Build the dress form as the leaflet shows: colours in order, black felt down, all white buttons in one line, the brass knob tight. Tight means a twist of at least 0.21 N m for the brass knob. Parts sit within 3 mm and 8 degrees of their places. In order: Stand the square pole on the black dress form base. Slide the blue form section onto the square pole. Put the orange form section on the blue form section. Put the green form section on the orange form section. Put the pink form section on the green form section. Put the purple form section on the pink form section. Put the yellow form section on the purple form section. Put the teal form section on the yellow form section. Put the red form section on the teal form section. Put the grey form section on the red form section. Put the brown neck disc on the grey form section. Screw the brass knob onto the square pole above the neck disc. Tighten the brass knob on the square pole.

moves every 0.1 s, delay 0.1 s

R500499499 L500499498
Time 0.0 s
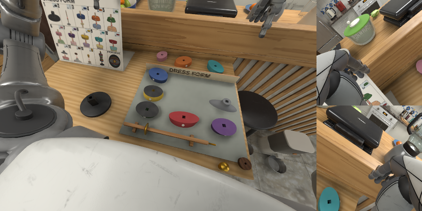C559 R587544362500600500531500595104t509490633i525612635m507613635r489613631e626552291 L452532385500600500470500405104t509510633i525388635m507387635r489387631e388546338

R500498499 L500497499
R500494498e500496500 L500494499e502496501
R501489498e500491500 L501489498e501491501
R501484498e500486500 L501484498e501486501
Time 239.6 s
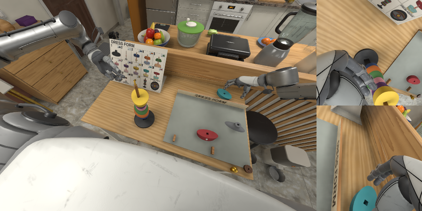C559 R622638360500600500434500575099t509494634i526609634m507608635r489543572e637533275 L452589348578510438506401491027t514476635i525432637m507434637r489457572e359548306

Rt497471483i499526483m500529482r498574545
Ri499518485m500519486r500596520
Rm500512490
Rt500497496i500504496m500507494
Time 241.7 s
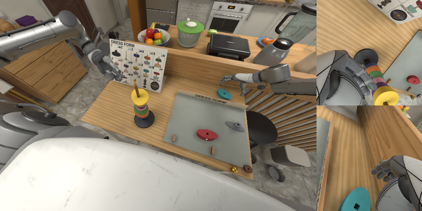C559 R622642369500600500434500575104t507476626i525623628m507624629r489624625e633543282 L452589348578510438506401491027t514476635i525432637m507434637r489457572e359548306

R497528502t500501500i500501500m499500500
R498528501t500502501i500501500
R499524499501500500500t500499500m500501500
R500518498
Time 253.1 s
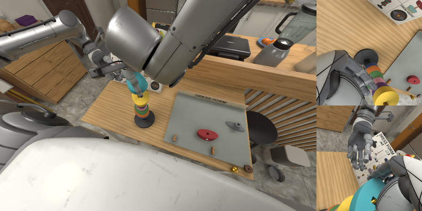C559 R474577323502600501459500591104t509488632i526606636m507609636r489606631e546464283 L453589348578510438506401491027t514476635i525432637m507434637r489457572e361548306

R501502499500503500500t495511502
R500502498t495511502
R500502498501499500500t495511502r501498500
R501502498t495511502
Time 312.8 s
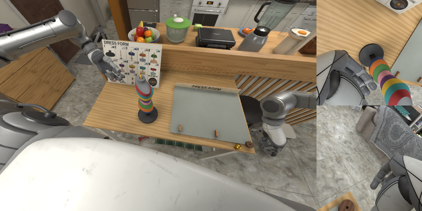C559 R629640282500600500536500407030t514519622i517583624m507547580r489543571e646529256 L452589348578510438506401491027t514476635i525432637m507434637r489457572e359548306

R505504497500498499500
hold
hold
hold
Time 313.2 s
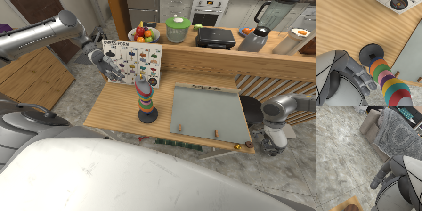C559 R631642281501600500539499408030t514519622i517583624m507547580r489543571e646529256 L452589348578510438506401491027t514476635i525432637m507434637r489457572e360548306

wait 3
R499500500
hold
hold
R500508500
R499517501
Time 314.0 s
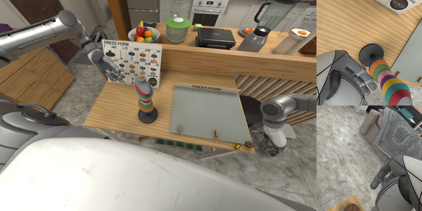C559 R631642281501600500539499408030t514519622i517583624m507547580r489543571e646530257 L452589348578510438506401491027t514476635i525432637m507434637r489457572e360548306

R498523501501500501500
R498524501
R499521500
R499516500
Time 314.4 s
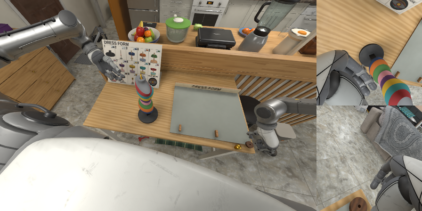C559 R630652282500600500538500408030t514519622i517583624m507547580r489543571e645537261 L452589348578510438506401491027t514476635i525432637m507434637r489457572e360548306

R500511500
R500507499
R500504499
hold
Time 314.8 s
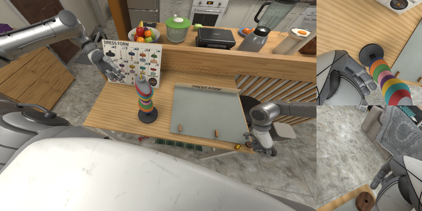C559 R630657282500600500538500408030t514519622i517583624m507547580r489543571e645540263 L452589348578510438506401491027t514476635i525432637m507434637r489457572e360548306

hold
hold
R500500498500499500500
R499501497
R499503497
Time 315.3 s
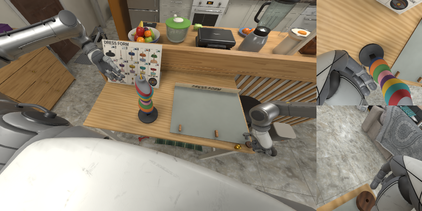C559 R630657282500600500539500408030t514519622i517583624m507547580r489543571e645540263 L452589348578510438506401491027t514476635i525432637m507434637r489457572e360548306

R500504498499500499500
R501505499
R500506499500500500500
R500505499
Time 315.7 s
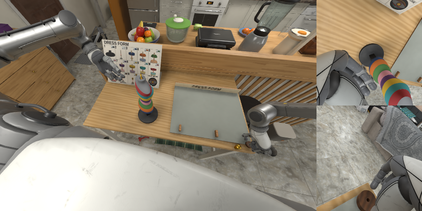C559 R630659282501600499539499408030t514519622i517583624m507547580r489543571e644542264 L452589348578510438506401491027t514476635i525432637m507434637r489457572e360548306

R500503499
hold
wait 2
Rt500503501i500497500
Rt501505501i500495500
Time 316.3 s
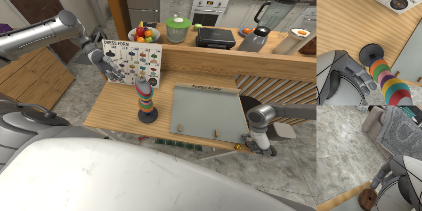C559 R630661282501600500539500408030t515519622i517583624m507547580r489543571e644543264 L452589348578510438506401491027t514476635i525432637m507434637r489457572e360548306

hold
Ri501495500
Rt501503500i501495500
Rt501504500i501495500
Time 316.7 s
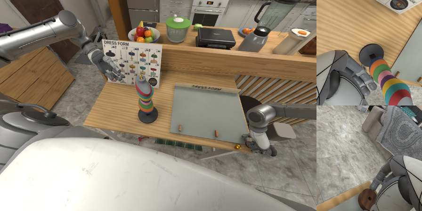C559 R630660282501600500539500408024t515522622i517576624m507547580r489543571e644543264 L452589348578510438506401491027t514476635i525432637m507434637r489457572e360548306

Rt501504500i501495500
Rt500501500i500499500
Rt500504499i500496498m500500498r500500499
Rt500505499i500496498m500500496r500500497
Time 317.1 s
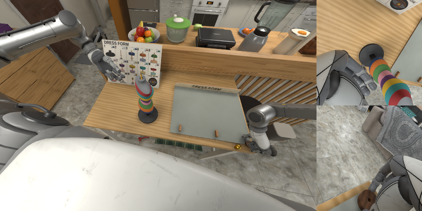C559 R630660282501600500539500408021t515523622i518574624m507547580r489543571e644543264 L452589348578510438506401491027t514476635i525432637m507434637r489457572e360548306

Rt500506499i500495498r500500497
Rt500506500m500500497r500500497
Rt500505500i501495499m500500497r500500497
Rt500505500m500500497r500500497
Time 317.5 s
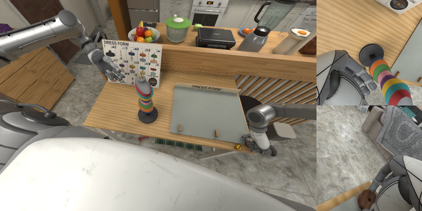C559 R630661282501600500539500408020t515524622i518573623m507548575r489543567e644543264 L452589348578510438506401491027t514476635i525432637m507434637r489457572e360548306

Rm500500497r500500497
R500500499t500505499m500500497r500501497
R500498499
R500495499t500505499m500501498
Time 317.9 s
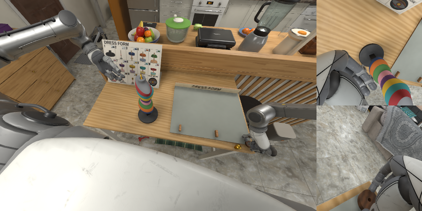C559 R630660282501600500539500408020t515524622i518573624m507548572r489544563e644542264 L452589348578510438506401491027t514476635i525432637m507434637r489457572e360548306

R500492499t500505499r500502499
R500491499
R500491498
R500493498
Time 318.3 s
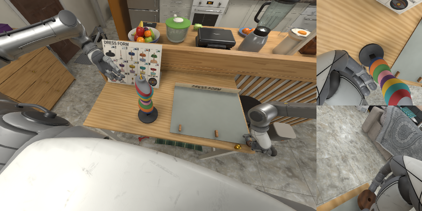C559 R630657282501600500539499408020t515524622i518573624m507549570r489546562e645540263 L452589348578510438506401491027t514476635i525432637m507434637r489457572e360548306

R500496499
hold
hold
R494492507
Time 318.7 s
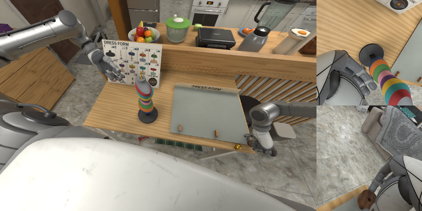C559 R630656282501600500539499408020t515524622i518573624m507549570r489546562e645539262 L452589348578510438506401491027t514476635i525432637m507434637r489457572e360548306

R488482515e494490512
R483472522
R479466526
R474465526500501500500
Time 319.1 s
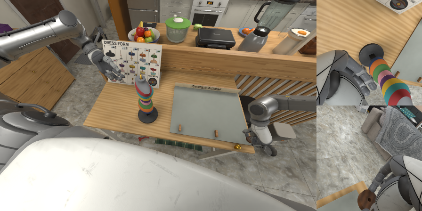C559 R624647289501600500539500408020t515524622i518573624m507549570r489546562e642534267 L452589348578510438506401491027t514476635i525432637m507434637r489457572e359548306

R471467523500503500500
R465470517500505500500
R459472513500506500500
R456473511500507500500e485490521
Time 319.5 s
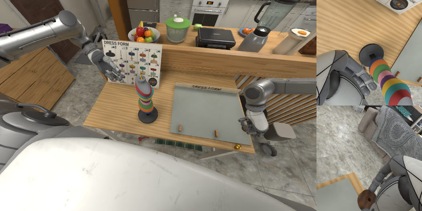C559 R610634299501600500535500406020t515525622i518573624m507549570r489546562e638529274 L452589348578510438506401491027t514476635i525432637m507434637r489457572e360548306

R456474509499508501500e484489521
R456474509499508501500e484491520
R456473509500507501500
R456473509500507500500
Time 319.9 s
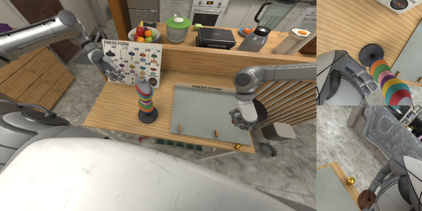C559 R591622303501600500524499403020t515525622i518573624m507549570r489546562e631523283 L452589348578510438506401492027t514476635i525432637m507434637r489457572e360548306

R456473510500508500500
R457473510500508501500
R458473509500507501500
R458474509500507501500
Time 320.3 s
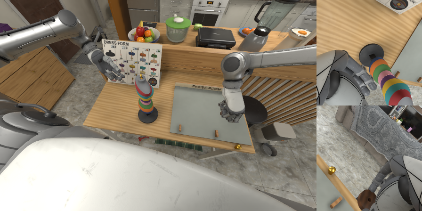C559 R573610308502600500513499401020t515525622i518573624m507549570r489546562e622520291 L452588348578510438506401492027t514476635i525432637m507434637r489457572e360548306

R458474508500508501500e477489518
R458473509500508501500
R458472511500507501500
R457472511500507501500
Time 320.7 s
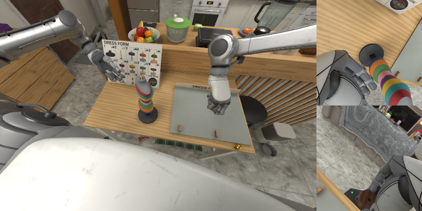C559 R554599312502600499503499400020t515525622i518573624m507549570r489546562e612515298 L453589348578510438506401491027t514476635i525432637m507434637r489457572e360548306

R456472510501508501500
R455473510501508501500
R456473510500508501500
R457473510500508501500e468490513
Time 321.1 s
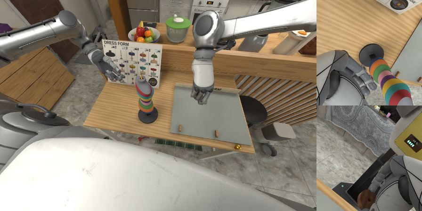C559 R535587317502600499492499400020t515525622i518573624m507549570r489546562e600511304 L453589348578510438506401492027t514476635i525432637m507434637r489457572e360548306

R458472510501507501500e468488511
R458472510501507501500e467489510
R457472510500508501500
R456473510500508501500
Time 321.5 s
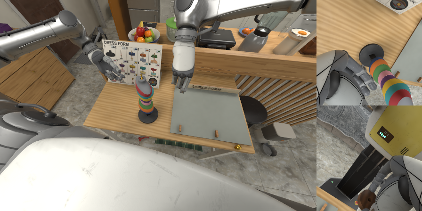C559 R517575322502600499481499402020t515525622i518573624m507549570r489546562e586505308 L453589348578510438506401491027t514476635i525432637m507434637r489457572e360548306

R456476511501507501500
R454482512501506501500
R454488512501504501500
R460495511501502500500
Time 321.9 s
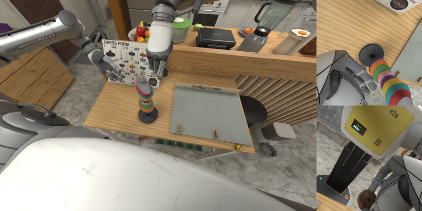C559 R497566328502600498472499404020t515525622i518573624m507549570r489546562e569504312 L453589348578510438506401491027t514476635i525432637m507434637r489457572e360548306

R468500509
R477502506
R485502504
R492502502
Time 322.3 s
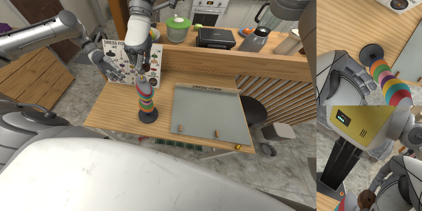C559 R485566332502600498471499404020t515525622i518573624m507549570r489546562e558506314 L453589348578510438506401492027t514476635i525432637m507434637r489457572e361548306

R496501501
hold
hold
R501499498
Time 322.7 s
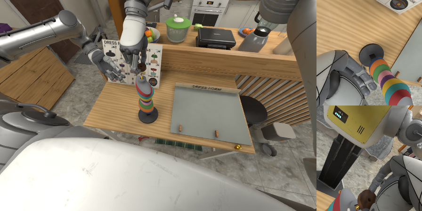C559 R482567333502600499471499404020t515525622i518573624m507549570r489546562e557507314 L453589348578510438506401491027t514476635i525432637m507434637r489457572e360548306

hold
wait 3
R502499497
hold
hold
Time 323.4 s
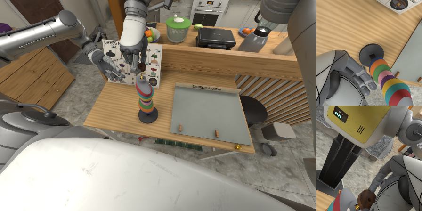C559 R483567332502600499471500404020t515525622i518573624m507549570r489546562e557507314 L453589348578510438506401492027t514476635i525432637m507434637r489457572e360548306

hold
R499501497499500501500
R497504495499500502500
R498506496
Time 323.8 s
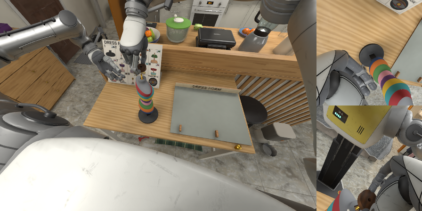C559 R482568332500600498471498404020t515525622i518573624m507549570r489546562e557508315 L453589348578510438506401491027t514476635i525432637m507434637r489457572e360548306

R500508497
R501508498
R501506498
R501503498
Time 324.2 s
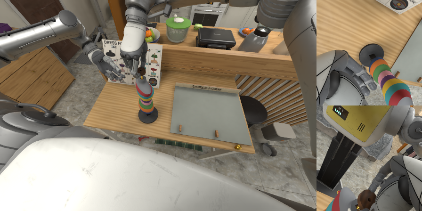C559 R482571331500600498471498404020t515525622i518573624m507549570r489546562e557509315 L453589348578510438506401491027t514476635i525432637m507434637r489457572e360548306

R501502498
hold
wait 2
R500500499
R500500499500499500500
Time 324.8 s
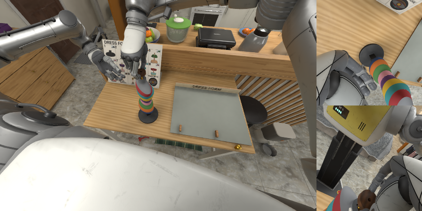C559 R482572331500600498471498404020t515525622i518573624m507549570r489546562e557510315 L453589348578510438506401491027t514476635i525432637m507434637r489457572e360548306

R501501499
R501501499
R501502499
R501502499
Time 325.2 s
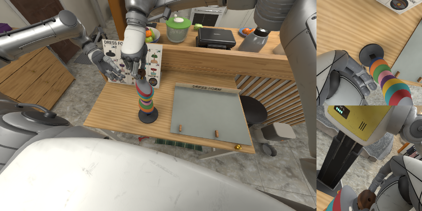C559 R481573332500600498472498404020t515525622i518573624m507549570r489546562e557511316 L453589348578510438506401492027t514476635i525432637m507434637r489457572e360548306

R501502498e496500500
R501502498
R501502498500500500500
R501503498
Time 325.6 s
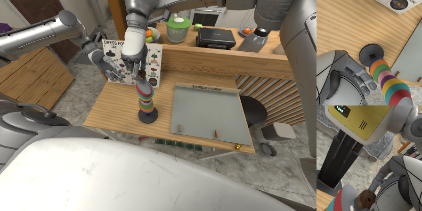C559 R482574332500600498472498404020t515525622i518573624m507549570r489546562e557510316 L453589348578510438506401491027t514476635i525432637m507434637r489457572e360548306

R501503498
R501502499
hold
R501500498
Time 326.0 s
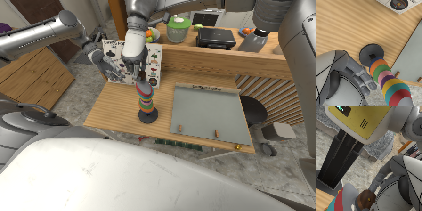C559 R482575332500600498472498404020t515525622i518573624m507549570r489546562e557511316 L453589348578510438506401492027t514476635i525432637m507434637r489457572e360548306

hold
R501499498
hold
R501501498
R501503498
R501505498
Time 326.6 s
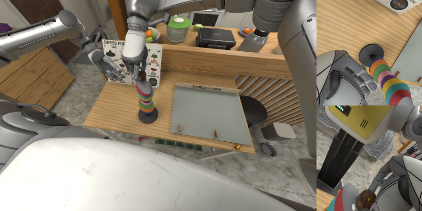C559 R482576332500600498472498404020t515525622i518573624m507549570r489546562e557511316 L453589348578510438506401491027t514476635i525432637m507434637r489457572e360548306

R501506498
R501505498
R501503498
hold
